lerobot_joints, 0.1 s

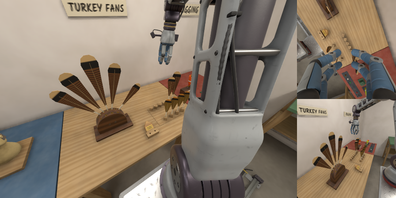R joints 28 15 90 5 77 -2, 737 -226 382, 2 9 -100, 89 -46 -2, 24, tips 19 -20 146, 18 20 146, -18 20 147, -18 -20 147. Torso joints 430. Base. Camera 276 147 590, 65 -38 -65, -51 -86 0
{"j1.pos": 28.4, "j2.pos": 14.9, "j3.pos": 89.8, "j4.pos": 5.2, "j5.pos": 76.7, "j6.pos": -2.3, "grip.pos": 19, "thumb_x.pos": 18.7, "thumb_y.pos": -20.1, "thumb_z.pos": 146.2, "index_x.pos": 18.4, "index_y.pos": 20.0, "index_z.pos": 146.4, "middle_x.pos": -18.4, "middle_y.pos": 20.0, "middle_z.pos": 146.6, "ring_x.pos": -18.4, "ring_y.pos": -20.1, "ring_z.pos": 146.7, "t1.pos": 430.0, "forward.pos": 0.0, "left.pos": 0.0, "turn_left.pos": 0.0}

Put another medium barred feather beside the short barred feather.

{"j1.pos": 31.4, "j2.pos": 17.5, "j3.pos": 88.0, "j4.pos": 3.2, "j5.pos": 75.3, "j6.pos": -0.3, "grip.pos": 19, "thumb_x.pos": 18.7, "thumb_y.pos": -20.6, "thumb_z.pos": 146.1, "index_x.pos": 18.4, "index_y.pos": 19.7, "index_z.pos": 146.3, "middle_x.pos": -18.4, "middle_y.pos": 20.6, "middle_z.pos": 146.6, "ring_x.pos": -18.4, "ring_y.pos": -20.9, "ring_z.pos": 146.2, "t1.pos": 430.0, "forward.pos": 0.0, "left.pos": 0.0, "turn_left.pos": 0.0}
